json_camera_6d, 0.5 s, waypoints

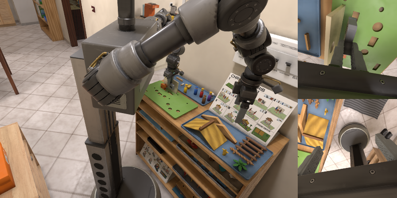R 346 44 724, -4 80 59, -34 55 -76, 110. L 163 -130 1436, -2 67 74, -79 44 -42, 15. Base. Camera 862, 4 -80 -59
{"right": {"position": [0.346, 0.044, 0.724], "rotation": [0.939, 0.233, -0.253, -0.342, 0.549, -0.763], "gripper": 0.110}, "left": {"position": [0.163, -0.130, 1.436], "rotation": [0.612, 0.594, -0.522, -0.791, 0.445, -0.421], "gripper": 0.015}, "base": [0.000, 0.000, 0.000]}

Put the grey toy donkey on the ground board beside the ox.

{"right": {"position": [0.346, 0.044, 0.724], "rotation": [0.939, 0.233, -0.253, -0.342, 0.549, -0.763], "gripper": 0.110}, "left": {"position": [0.163, -0.102, 1.455], "rotation": [0.615, 0.589, -0.525, -0.788, 0.448, -0.421], "gripper": 0.000}, "base": [0.000, 0.000, 0.000]}
